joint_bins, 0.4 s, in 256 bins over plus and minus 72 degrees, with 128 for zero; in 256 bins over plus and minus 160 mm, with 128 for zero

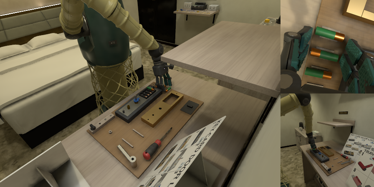R joints 122 -2 47 113 -90 -39 87, 602 176 36, 24 10 -97, 38 -93 0, 61. Torso joints 605. Base. Camera 1304 -265 620, -74 29 -61, 42 90 -9

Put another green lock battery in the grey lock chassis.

128 128 128 128 128 128 128 95 128 128 128 128
